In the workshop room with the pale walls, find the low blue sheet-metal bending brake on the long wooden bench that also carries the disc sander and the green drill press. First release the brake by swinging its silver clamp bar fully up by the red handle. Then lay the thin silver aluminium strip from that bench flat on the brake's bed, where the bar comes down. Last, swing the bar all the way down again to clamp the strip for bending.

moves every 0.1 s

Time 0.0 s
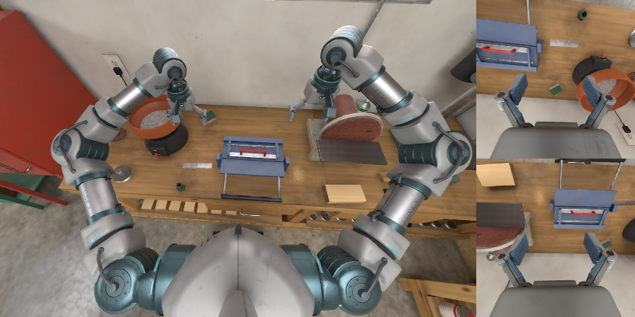C560 R557606347500600500400500500096e613585301 L457622357500600500400500499096e398596310

R500499498500500500460 L500499499
R498502498501502501460
R495508499501505503460e504499496
R493515499502509506460e508500493 L499498498
R491520498503512507463
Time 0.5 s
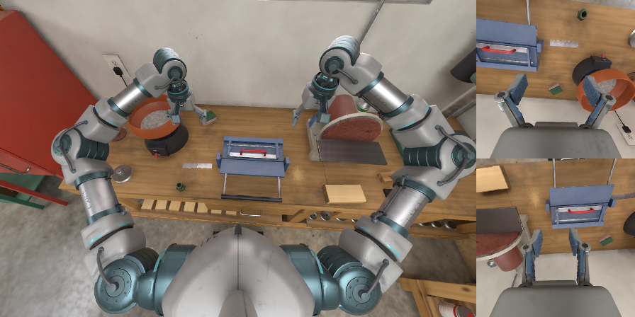C560 R555612347494600502401494509042e615585299 L457622357500600500400500499096e399596310

R489524498504514508500
R489526499504515509500
R489526499504515510500 L500499499
R488525499504515510500
R488525499504515509500
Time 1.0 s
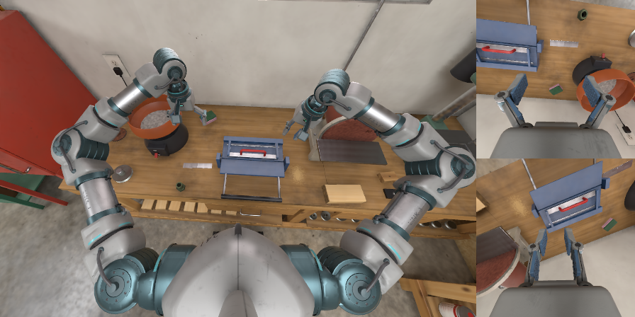C560 R549626348480597513409477535032e622593296 L457622357500600500400500499096e398596310

R488525499504515509500
R488525499504515509500
R489525499504515510500
R488525499505514510500
R488525499505514509500
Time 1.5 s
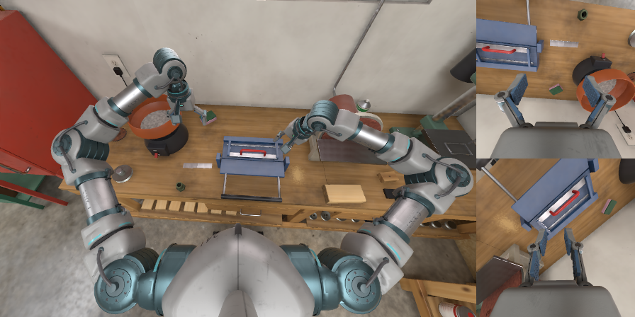C560 R542641348470591527427460555032e626601293 L457622357500600500400500499096e398596310

R488526499504515509500
R489526499504515509500
R489525499504515509500
R489525500504515509500
R489525502504515509500
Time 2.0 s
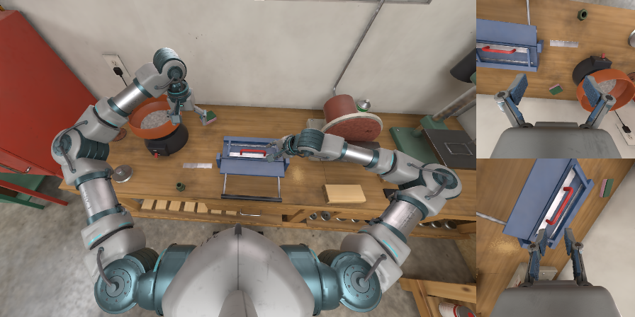C560 R537655348465584542453446569032e628609292 L457622357500600500400500499096e398596310

R489525503504514509500
R489525506505515509500
R489525508505515509500
R490523511504515509500
R490521513504515509500
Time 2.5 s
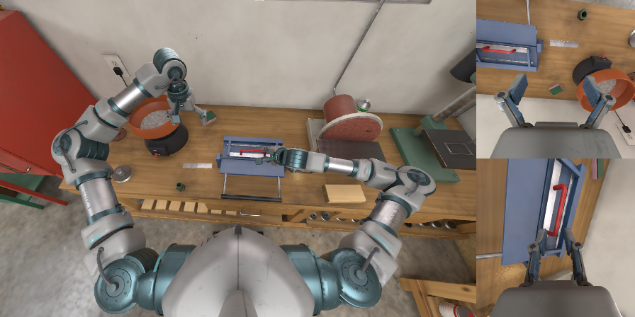C560 R531669353466574557483435574032e625621295 L457622357500600500400500499096e398596310

R491520515505515508500
R491519516505514508500e486522511
R491518517503511506500
R492517518502506503500
R493514516
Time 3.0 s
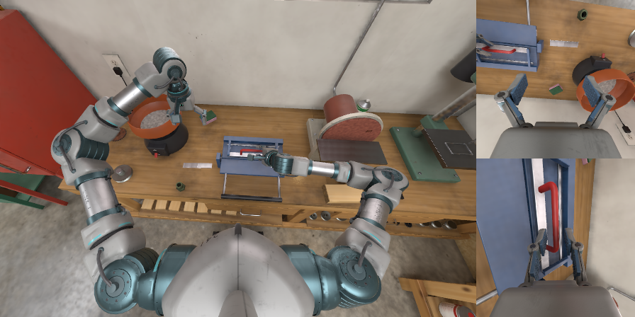C560 R526679362470568567504431572032e619631300 L457622357500600500400500499096e399596310

R495510511
R498505507
R499501502
hold
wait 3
R500498498
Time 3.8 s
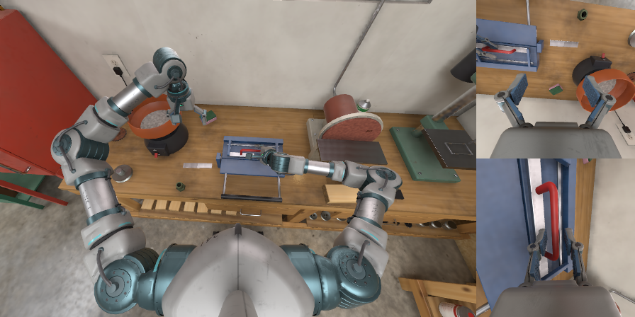C560 R525682365470567567504430572032e616633302 L457622357500600500400500499096e399596310

R500497498
hold
hold
R500498499500500500468 L500498499500500500460
L500498499500500500460
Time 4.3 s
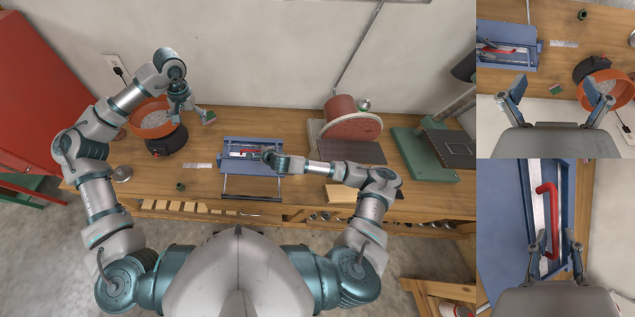C560 R525681365470567567504430572029e617633302 L457622357500600500400500499096e399596310

L500499498500500500460
R500499499 L500499498500500500461
hold
hold
hold
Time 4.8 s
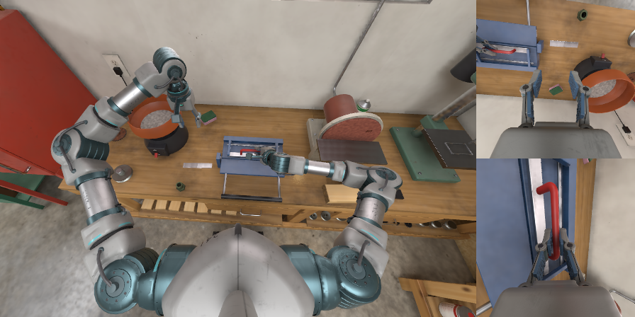C560 R525681365470568567504431572011e616633302 L457622357500600500400500499050e399596310

R500495501 L499502499501497500500e499499499
R500491503 L498508500501493500500e497496497
R500485505498500500500 L496515500500489500500e495495496
R500479508496500500500 L494520500500485500500e493497495
R501473511494500500500 L493523500500483500500e493501496
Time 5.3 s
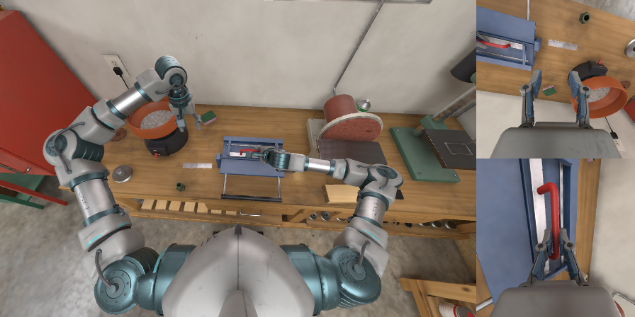C560 R525681365469572562504436576011e616631303 L456629357500600500401500484050e396594307

R501469514492500501500 L493525501500482499500e494507498
R501469517491500501500 L493525501500482499500
R502471519490501501500 L494525501500482500500
R502472521490501501500 L494525502500482500500
R502474523491501501500 L494526502500482500500
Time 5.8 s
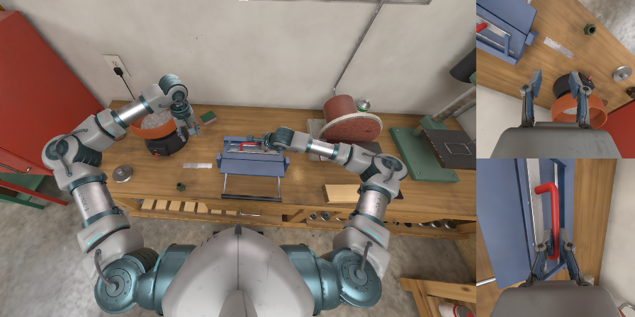C560 R526672370468584543505456590011e613622308 L452643359500600500412500452050e392599307

R503476524491501501500 L494526502500482500500
R503478526490500501500 L495525503500482500500
R503480528490500501500 L495525504500482500500
R503483528490501501500 L495526503500481500500
R503486528490501501500 L495527503500481500500
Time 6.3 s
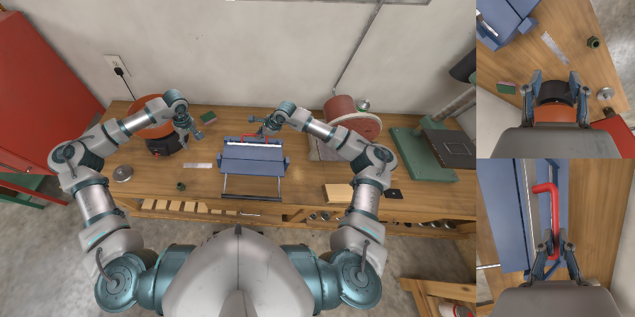C560 R526665379467592521505479598012e604617315 L449657360500600500434500425050e390606307

R503489529490501501500 L496526503501482500500
R503491529491501501500 L496526503500482500500
R503494528491501501500 L496527503500482500500
R503497527492500501500 L497527504500482500500
R503499524493500501500 L497527503500482500500
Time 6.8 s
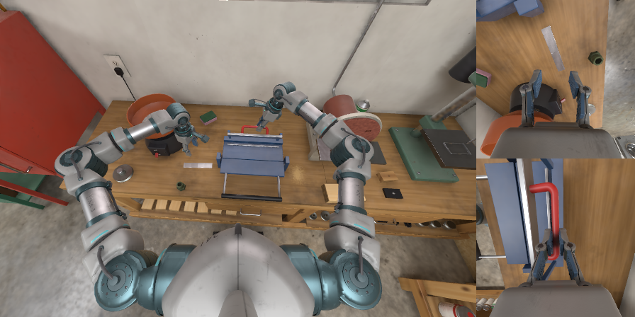C560 R527663389466594500505502600012e589616323 L447672362500600500463500407050e390612307

R503500521495501500500 L498526502500482500500
R503501518498501500500 L499526502500482500500
R503502516500501500500 L499523502500484500500
R503502519 L500520503500487500500
R503502518 L501518504500490500500
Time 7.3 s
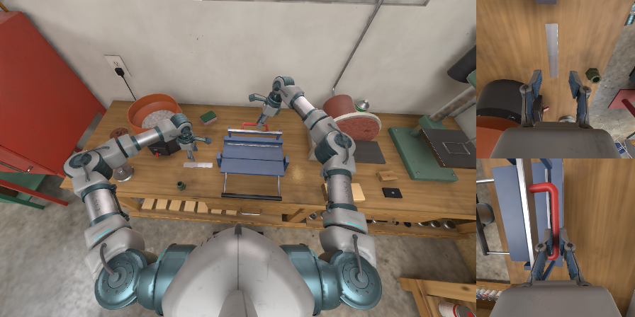C559 R527663394466593491505512599012e578616328 L446684363500600500493500400050e390618310

R503500513504501500500 L501515506500494500500
R503499508 L501511505500497500500
R501503506499500500500 L501498504499501500500
hold
L501495501500501500500
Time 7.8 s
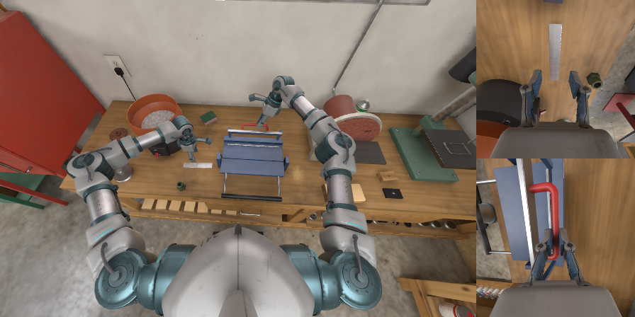C560 R527663392466593489505514599012e578616326 L446687363500600500498500400050e390620308

hold
hold
R500500502500500500500
hold
hold
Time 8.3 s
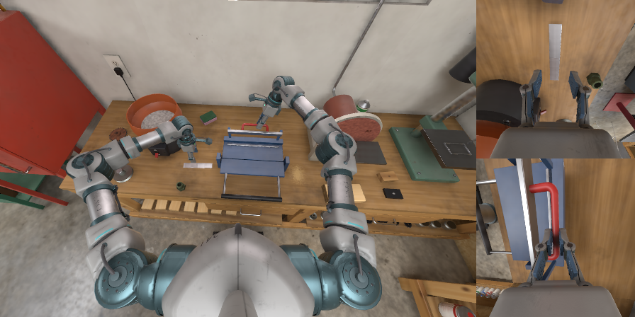C560 R527663391466593488506515599011e579616324 L446687362500600500497500400050e390619307

hold
R500499499500500500500
hold
hold
hold
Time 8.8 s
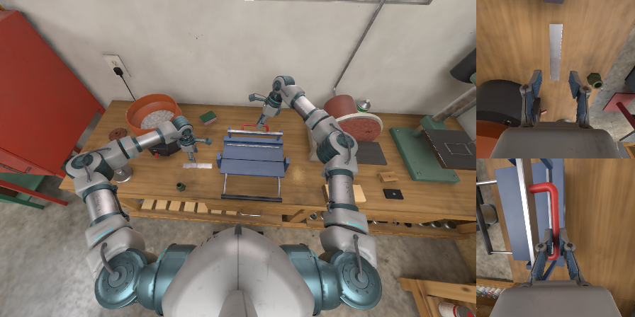C560 R527663390466593488506515599011e579616324 L446687361500600500497500400050e390619306

R500498498500500500500
L500499499
hold
hold
R500498498500500500517 L500506499
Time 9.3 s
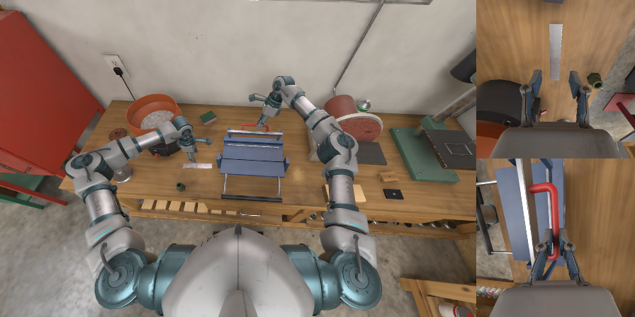C560 R527663390466593488507515599012e580616323 L446688361500600500497500400050e389619305

R500499499501500500500 L500516500
R501503503505499500500 L500525501500499500500
R502506506508499501500 L500530501
R502505504 L500532499
R501503500502500500500 L500531499
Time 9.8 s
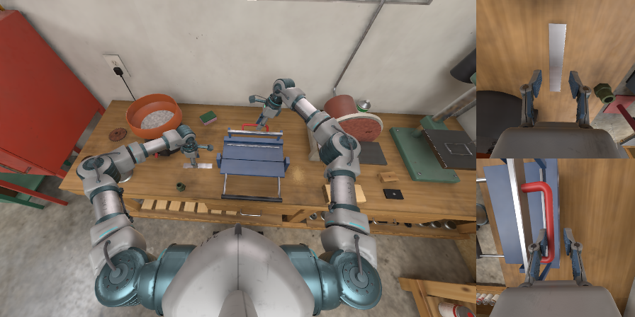C560 R527665392465594495506508600029e582617323 L446703362500600499498499400050e392626306

R500502499501500500500 L501526500
L501521500
L501515499
L501509499
L500504499
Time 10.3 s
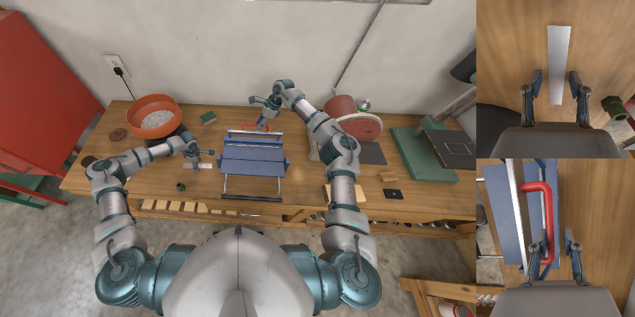C560 R527665392465594495506507600029e582617323 L446712362500600500498500400050e394631307

L500501499
hold
hold
R501497496499500500500 L500501499500500500490
R501496492 L500500499500500500490
R500496493499500500500 L502494499500502500490
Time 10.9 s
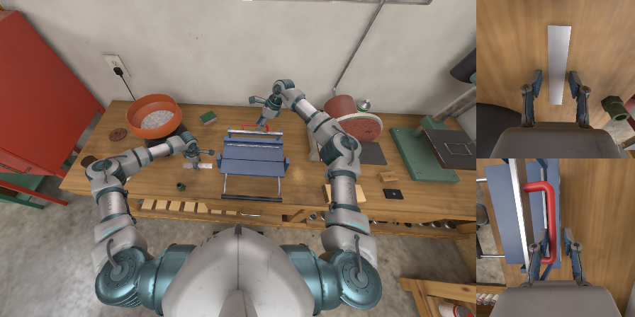C560 R527665391465594494506508600028e583617322 L446712362500600500498500400044e394631307

L505487498500506500460
L509478498500511500460
L511474497500515500500
L510469498500517500500
L507465499500518500500
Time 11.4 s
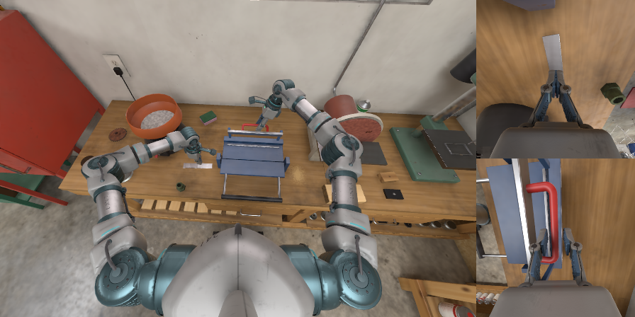C560 R527665390465594494506509599028e584617322 L450702361500600500477500403000e394626307

L504463499500518500500
R501499498 L505464498500517500500e501482503
L513468497500517500500
L522474496499518501500
L531484495499518501500
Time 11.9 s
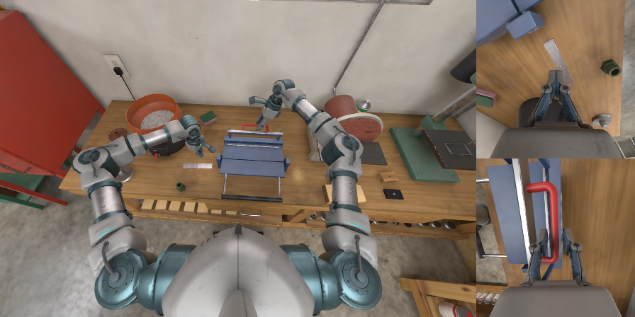C560 R527665390465594494506509599028e584617322 L456685361500600500446500416000e395618309

L536492496500518500500
L537497496500518500500
L536499495500517500500
L536500495500517500500
L536500495500518500500
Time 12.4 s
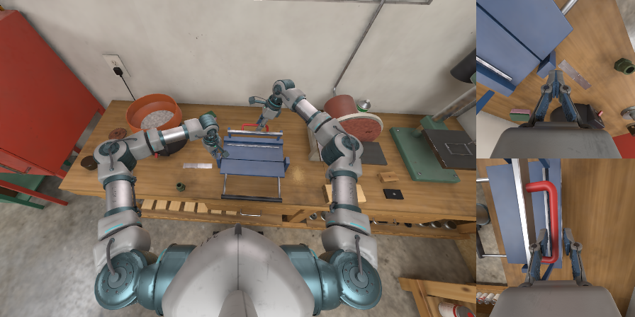C560 R527665390465594494506509599028e584617322 L475683359500600500422499438000e408618317

L536499495500518500500
L536499496500518499500
L536499496501518499500
L536499496501517500500
L536499495500517500500
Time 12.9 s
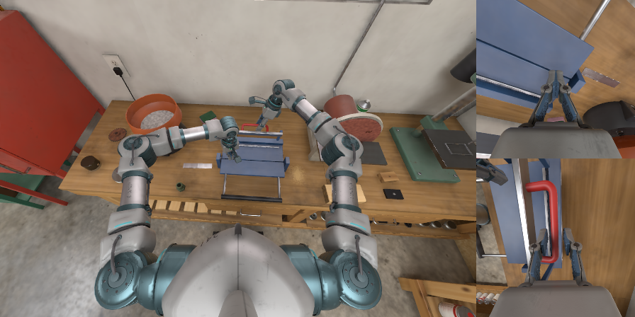C560 R527665390465594494506509599028e584617322 L494684357499600500406499467000e423619322

L536500495500518499500
L535500496500518499500
L532500496501516500500
L528501498501514500500
L522504501500512499500
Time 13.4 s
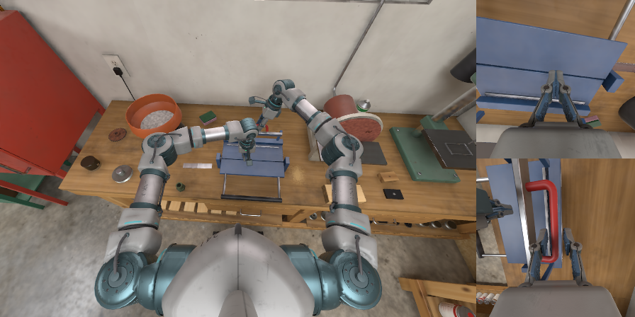C560 R527665390465594494506509599028e583617322 L512685356499600500400499497000e439620324

L513506504500508499500
L506507505501505500500
L502504503
hold
hold
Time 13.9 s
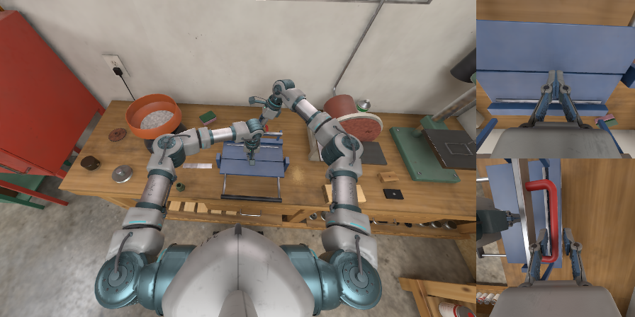C560 R526665390465594494506509599028e583617322 L516688358499600500400499506000e444622324

hold
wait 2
L498498498
R498498498 L498497498
L498497498
hold
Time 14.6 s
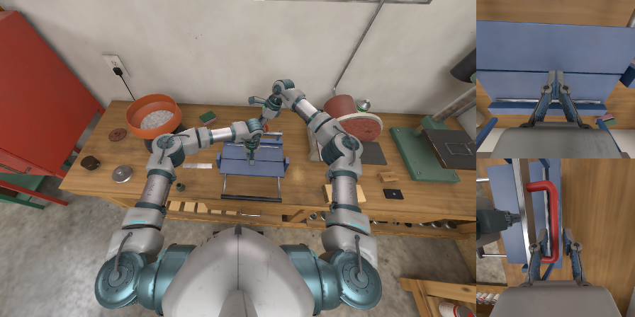C560 R526665390465593494506509599028e583617322 L516687358499600500400499506000e444622324

hold
L492496499500496499540
L485494499500491499540
L478492500500487500540
L474490500500484500536
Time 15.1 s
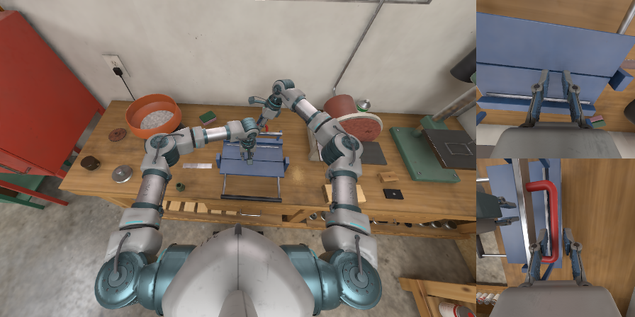C560 R526665390465593494506509599028e583617322 L510685358500600500400500494033e438620324

L471490500500482500500
L470491500500481500500e477493498
L470492500499481500500
L469493501499481500500
L469494501500481500500
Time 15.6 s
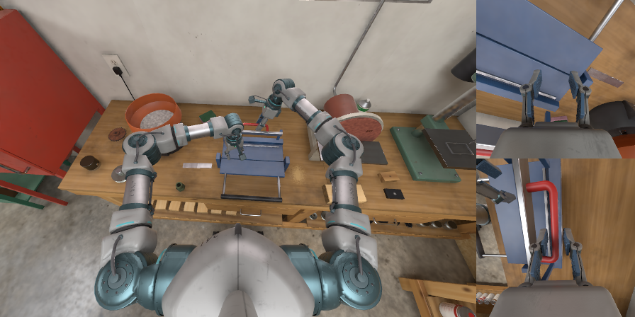C560 R526664390465594494506509599028e583616322 L495681359500600500408500460050e424616322

L469496500500482500500
L468498500500482500500
L469499500500481501500
L469499500499481501500
L470499500499482500500
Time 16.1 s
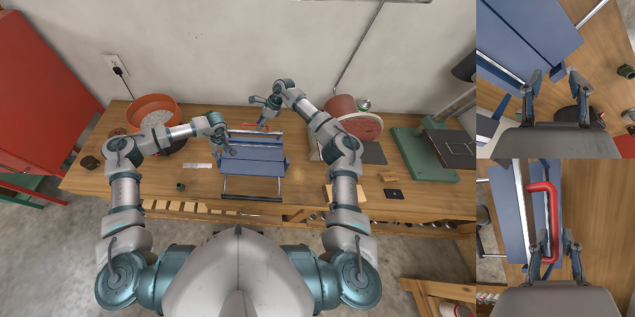C560 R526664390465594494506509599028e583616322 L479680359500600500427500431050e411616318

L470499500500482500500
L470498501500482500500
L469498501500481500500
L469499500500481500500
L470501500500482501500
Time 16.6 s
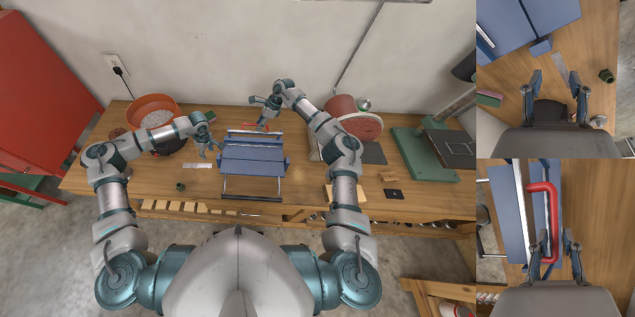C560 R526664390465594494506509599028e584616322 L462680360501600500455500411050e398616312

L471503500500482501500
L471507499500481500500
L473512499500481500500
L478518500500482500500
L484524500500483501500e497508497
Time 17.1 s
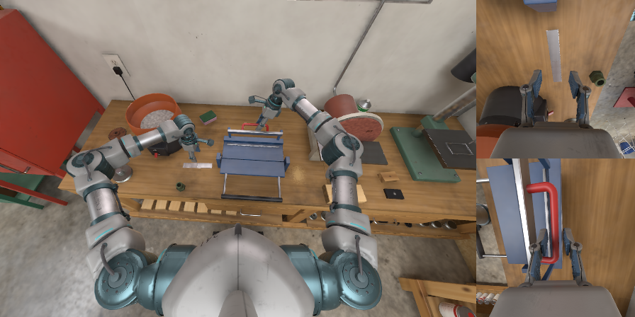C560 R527664390465594494506509599028e584616322 L448686361500600500488500401050e390619306

L492534500500489501500
L498541499
L501541498
L501535499501500500500
L501525499
